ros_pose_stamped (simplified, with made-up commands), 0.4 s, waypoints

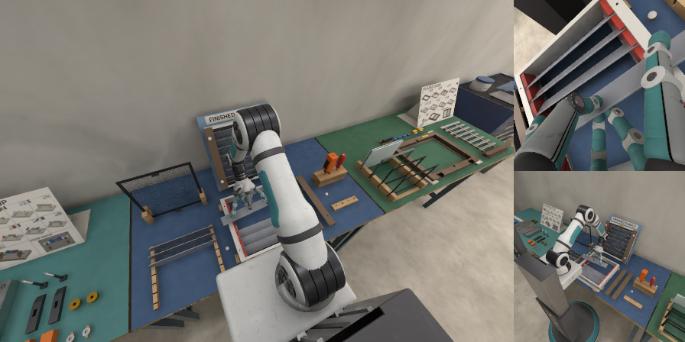R 450 3 101, -60 0 -80, 80 -2 -60, 0, tips 0 -6 146, 95 -31 143, 5 6 149, -6 7 148, -89 -29 145. Base. Camera 14 156 922, 59 -26 -77, -40 -92 0
pose: {position: {x: 0.4504, y: 0.0028, z: 0.1012}, orientation: {x: -0.676, y: -0.665, z: 0.226, w: 0.221}}
gripper: {position: 0.0000}
thumb: {thumb_x: 0.0000, thumb_y: -0.0059, thumb_z: 0.1456}
index: {index_x: 0.0949, index_y: -0.0310, index_z: 0.1432}
middle: {middle_x: 0.0047, middle_y: 0.0063, middle_z: 0.1486}
ring: {ring_x: -0.0064, ring_y: 0.0070, ring_z: 0.1475}
little: {little_x: -0.0887, little_y: -0.0287, little_z: 0.1453}
base: {forward: 0.0000, left: 0.0000, turn_left: 0.000}

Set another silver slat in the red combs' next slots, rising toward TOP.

pose: {position: {x: 0.4595, y: -0.0428, z: 0.0877}, orientation: {x: -0.675, y: -0.659, z: 0.242, w: 0.229}}
gripper: {position: 0.0139}
thumb: {thumb_x: -0.0010, thumb_y: 0.0135, thumb_z: 0.1315}
index: {index_x: 0.0996, index_y: -0.0325, index_z: 0.1396}
middle: {middle_x: -0.0113, middle_y: -0.0167, middle_z: 0.1286}
ring: {ring_x: 0.0066, ring_y: -0.0089, ring_z: 0.1346}
little: {little_x: -0.0887, little_y: -0.0286, little_z: 0.1454}
